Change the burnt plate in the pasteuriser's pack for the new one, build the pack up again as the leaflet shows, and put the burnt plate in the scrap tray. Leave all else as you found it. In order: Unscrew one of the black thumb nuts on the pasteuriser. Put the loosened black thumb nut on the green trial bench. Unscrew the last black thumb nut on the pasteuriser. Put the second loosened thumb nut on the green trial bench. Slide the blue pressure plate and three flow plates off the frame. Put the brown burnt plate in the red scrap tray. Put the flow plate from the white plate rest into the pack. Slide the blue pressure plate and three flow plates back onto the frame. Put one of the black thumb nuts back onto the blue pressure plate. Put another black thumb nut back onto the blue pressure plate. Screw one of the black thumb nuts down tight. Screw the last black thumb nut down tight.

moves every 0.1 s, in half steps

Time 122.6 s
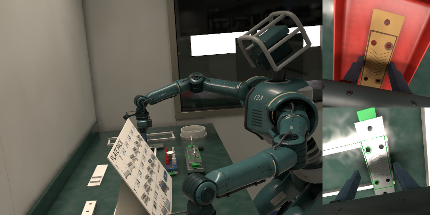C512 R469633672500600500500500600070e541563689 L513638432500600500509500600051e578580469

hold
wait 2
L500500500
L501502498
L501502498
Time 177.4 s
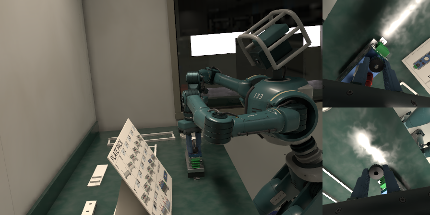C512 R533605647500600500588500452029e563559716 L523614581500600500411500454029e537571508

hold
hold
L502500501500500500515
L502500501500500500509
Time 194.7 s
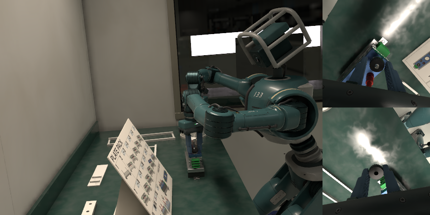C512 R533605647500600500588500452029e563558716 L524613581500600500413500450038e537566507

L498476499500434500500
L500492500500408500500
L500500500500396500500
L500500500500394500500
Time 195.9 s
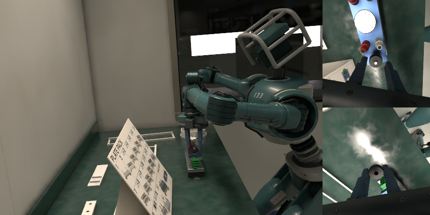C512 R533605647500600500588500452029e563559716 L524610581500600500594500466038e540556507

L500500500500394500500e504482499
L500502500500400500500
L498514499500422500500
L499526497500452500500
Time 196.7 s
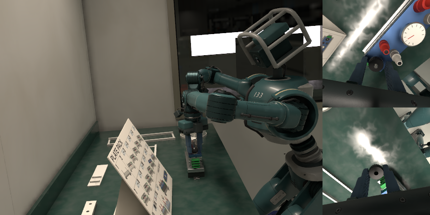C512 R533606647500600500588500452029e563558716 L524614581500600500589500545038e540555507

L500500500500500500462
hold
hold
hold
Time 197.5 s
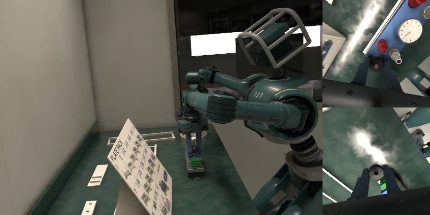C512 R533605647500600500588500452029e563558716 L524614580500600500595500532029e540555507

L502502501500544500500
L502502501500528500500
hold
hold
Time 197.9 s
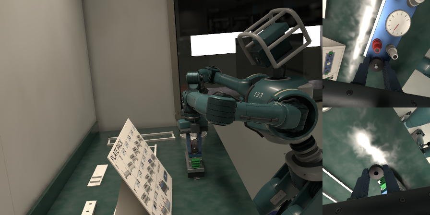C512 R533605647500600500588500452029e563558716 L524614580500600500599500512029e539557507

L502502501500516500500e502496501
L501502503500530500500
L501502503500536500500
L501502503500534500500
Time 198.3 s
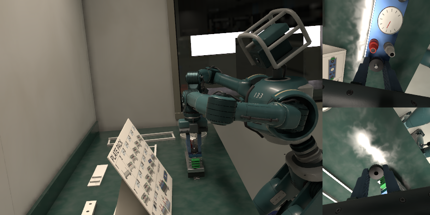C512 R533606647500600500588500452029e563559716 L524614580500600500600500498029e540556507

L501502503500522500500
hold
hold
L501502503500516500500
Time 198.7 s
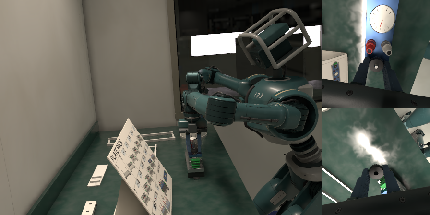C512 R533605647500600500588500452029e563559716 L524614580500600500599500485029e539557507

L501502503500532500500
L501500503500536500500
L501500503501534498500
L501500503501522498500
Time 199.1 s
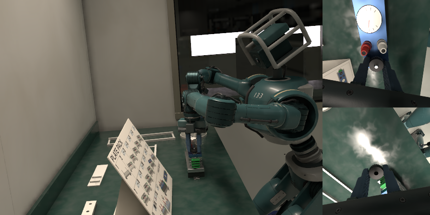C512 R533606647500600500588500452029e563559716 L524614580500600500592500461029e539558507

L501500503500508500500
hold
hold
L503502503501516498500
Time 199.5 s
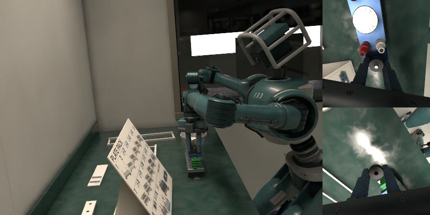C512 R533605647500600500588500452029e563559716 L524614580500600500591500458029e539558507

L503502503501532498500
L503502503501536498500
L503502503501534498500e500498500
L503502503501522498500
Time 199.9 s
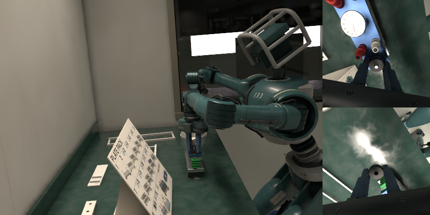C512 R533605647500600500588500452029e563559716 L524614580500600500578500437029e539559507

hold
hold
L503502503501516498500
L503502503501532498500
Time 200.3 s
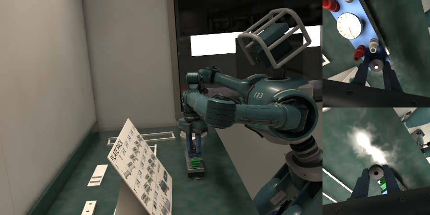C512 R533606647500600500588500452029e563559716 L524614580500600500572500431029e539559507

L503502503501538498500
L503502503501536498500
L503502503501522498500
hold
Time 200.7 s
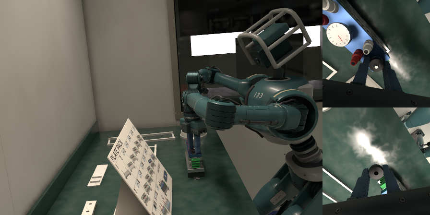C512 R533606647500600500588500452029e563559716 L524614580499600500555500417029e539560507

hold
L504502501501516498500
L504502501501530498500
L504502501501536498500
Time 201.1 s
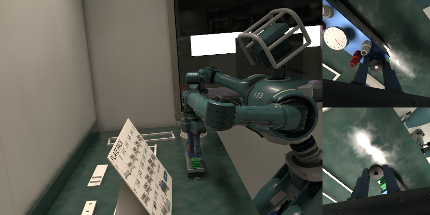C512 R533606647500600500588500452029e563559716 L524614580499600500545500411029e539560507

L504502501501534498500
L504502501500522500500
hold
hold
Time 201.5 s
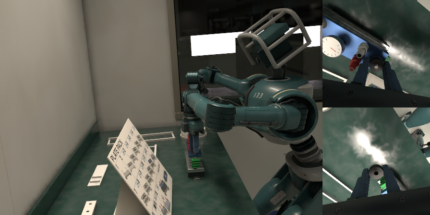C512 R533606647500600500588500452029e563559716 L524614580499600500530500404029e539561507

L504502501501516498500
L504502501501532498500
L504502501499538497500
L504502501499534497500
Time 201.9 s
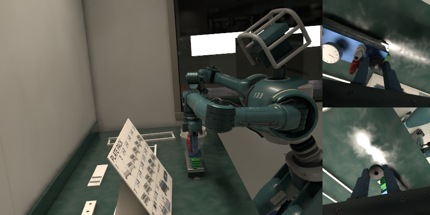C512 R533606647500600500588500452029e563559716 L523614580499600500511500401029e538562507

L504502501501522498500
hold
hold
L504500501501516498500e499494502
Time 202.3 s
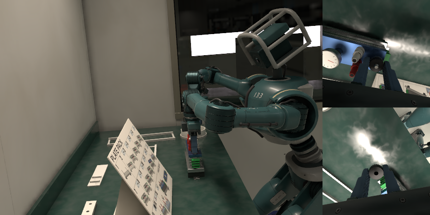C512 R533606647500600500588500452029e563559716 L523614580499600500501500400029e538562507

L506500502501530498500
L506500502500536500500
L506500502500536500500
L506500502499524497500
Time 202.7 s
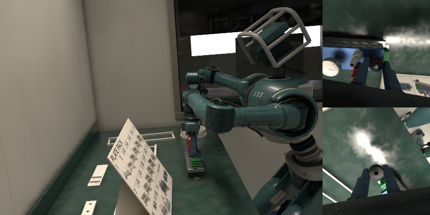C512 R533606647500600500588500452029e563558716 L523614580499600500478500403029e538562507

hold
hold
L506500502500516500500
L506500502500532500500
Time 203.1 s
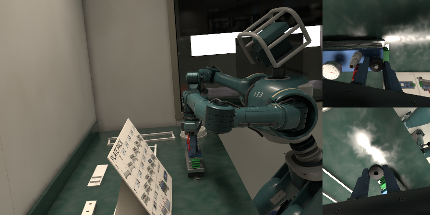C512 R533606647500600500588500452029e563558716 L523614580499600500473500404029e538563507

L504500501499536497500
L504500501499534497500
L501500503501522498500
L501500503
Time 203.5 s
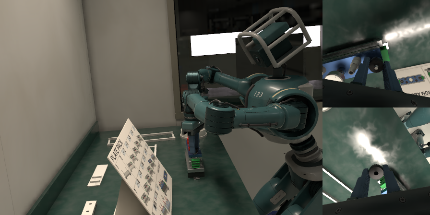C512 R533605647500600500588500452029e563558716 L524614580500600500451500413028e538564507

hold
hold
L501500503500504500515
L501500503500504500510
hold
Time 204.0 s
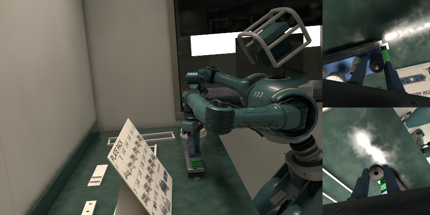C512 R533605647500600500588500452029e563558716 L524614581500600499449500414039e538564507

hold
L500488500
L499468502
L498448499500500500522
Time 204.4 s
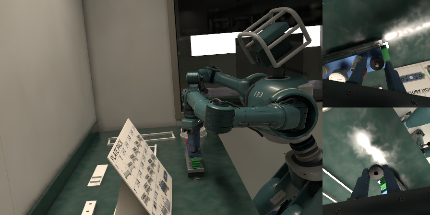C512 R533606647500600500588500452029e563558716 L524612581500600500448500414038e538562507

L496434492
L497444491
L497472495
hold
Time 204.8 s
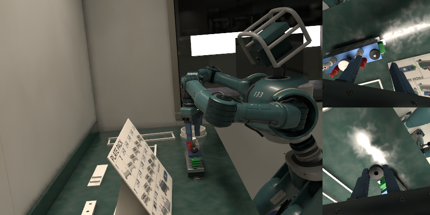C512 R533605647500600500588500452029e563558716 L523600579500600500448500414060e539558507

L500500500
hold
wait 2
Re501510498 L512494475500488500540
L525488447500476500540
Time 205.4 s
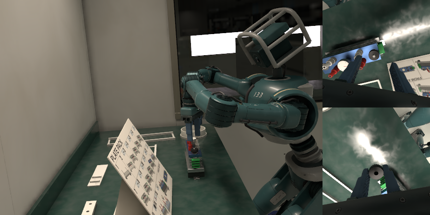C512 R533606647500600500588500452029e563559716 L524600577500600500452500413063e540558505

L529484436500474500540
R499498496 L526482439500474500538
R494498479 L527486442500472500500
R488494460 L530488440500472500500
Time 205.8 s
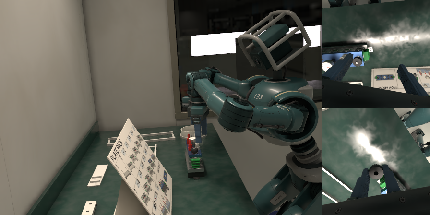C512 R533605645500600500588500452029e561559715 L531596564500600500471500404099e549558493

R484494451 L528488440500474500500
R484494453 L528488440500474500500e551498451
R484494453 L528486440498472499500
R482492452 L524486445499474497500
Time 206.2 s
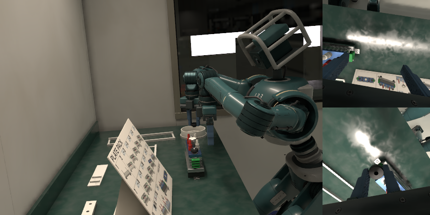C512 R529604635500600500588500452029e553556706 L537593550499600500491500400110e560559482

R482492450 L512494468501484498500
R482490450 L506498489
R486494460
R491500470e488490473
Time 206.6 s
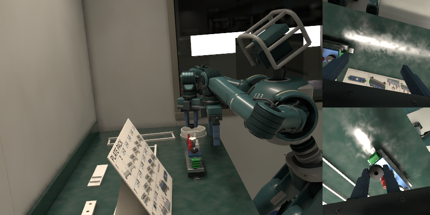C512 R526602625500600500588500452029e547554696 L539592546500600500499500400110e564560479

R492502474
R492500479
R495500488
hold
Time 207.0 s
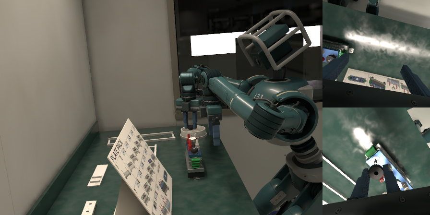C512 R524602620500600500588500452029e545553692 L539592546500600500498500400110e564560479

hold
R501512503
R501520503
R499522502
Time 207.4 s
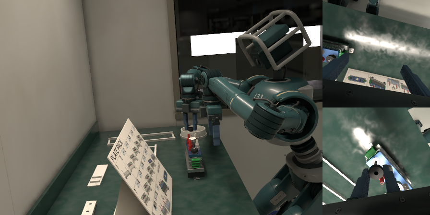C512 R524604620500600500588500452029e545554693 L539592546500600500498500400110e564560479

R500522500
R503520499
R502514501
R500508500
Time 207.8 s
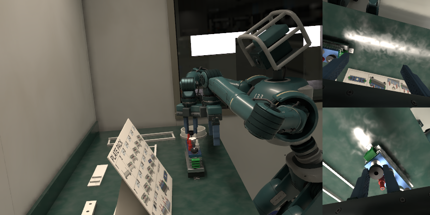C512 R524609620500600500588500452029e544556693 L539592546500600500498500400110e564560479

R500502500
hold
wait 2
R497500501
R497504501
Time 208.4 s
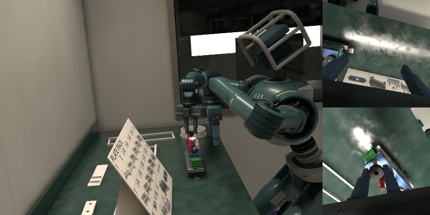C512 R524609620500600500588500452029e544556693 L539592546500600500498500400110e564560479

R499508502
R499510502
R499510502
hold
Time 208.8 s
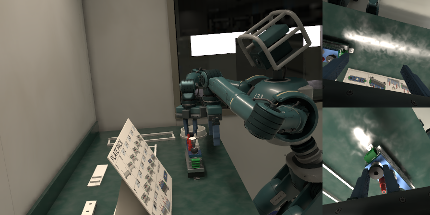C512 R524611621500600500588500452029e544557693 L539592546500600500498500400110e564560479

hold
hold
R500504500
R500508500
R500508500
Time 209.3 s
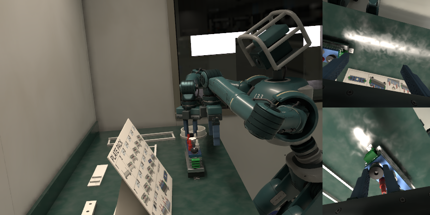C512 R524612621500600500588500452029e544558693 L539592546500600500498500400110e564560479

R500506500
R499506502
R499506502
R499504502
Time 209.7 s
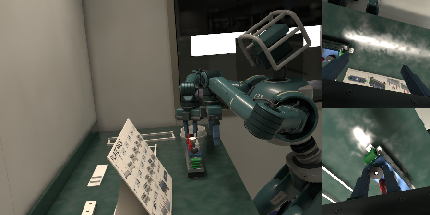C512 R524613621500600500588500452029e544559694 L539592546500600500498500400110e564560479

hold
hold
hold
R499502502500514500500
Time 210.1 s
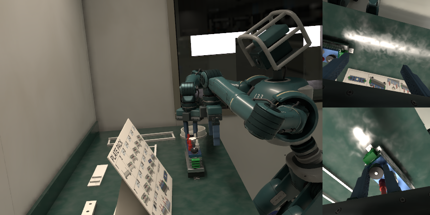C512 R524613620500600500588500452029e544559694 L539592546500600500498500400110e564560479

R499502502500532500500
R499502502502542501500e503490499
R499502502500544500500
R499502502500546500500
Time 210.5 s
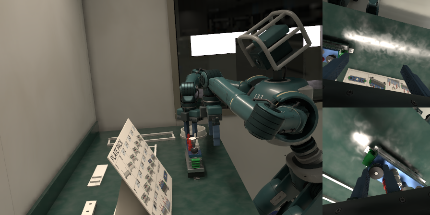C512 R524614621500600499572500430029e544558694 L539592546500600500498500400110e564560479

R499500502502550501500
R499500502500574500500e503484499
R499500502500598500500
R499500502500608500500
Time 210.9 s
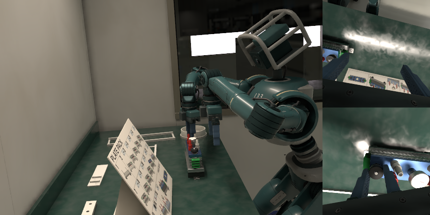C512 R524614621500600500524500403029e544555693 L539592546500600500498500400110e564560479

R499500502500608500500e505482497
R499500502500610500500
R499500502500612500500
R499502502500610500500e506478496
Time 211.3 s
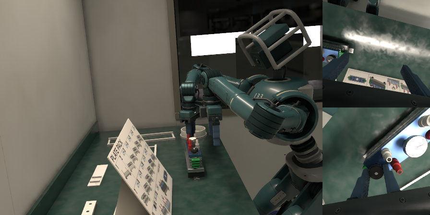C512 R524614621500600500444500417029e545552693 L539592546500600500498500400110e564560479

R499502502500608500500
R499502502500610500500
R499502502500610500500e508480494
R499502502500610500500
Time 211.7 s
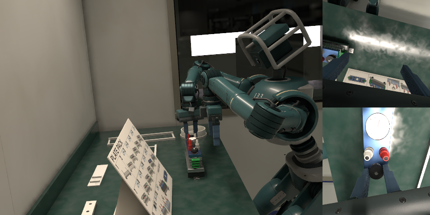C512 R524614621500600500401500486029e547547691 L539593546500600500498500400110e564560479

R499500502500612500500
R499502502500610500500e509474492
R499502502500610500500
R500502500500608500500
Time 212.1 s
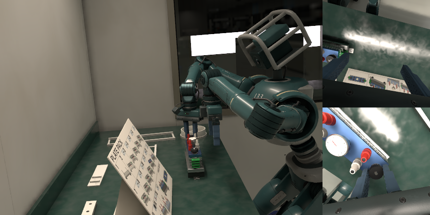C512 R525614621500600500423500564029e549542690 L539592546500600500498500400110e564560479

R500502500500612500500e510472489
R500502500500610500500
R499500502500608500500
R499502502500608500500
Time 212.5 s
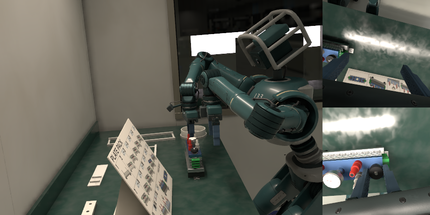C512 R525614621500600500487500599029e551536687 L539592546500600500498500400110e564560479

R499502502500610500500e514468482
R499502502500612500500
R499502502500608500500
R499502502500608500500
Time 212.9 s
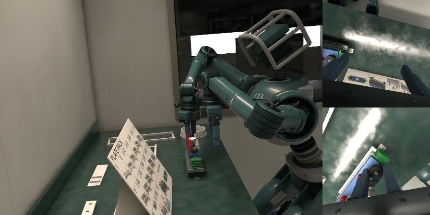C512 R524614620500600500572500569029e554530683 L539592546500600500498500400110e564560479

R499502502500604500500
R499502502500578500500
R499502502500548500500
R499502502500524500500
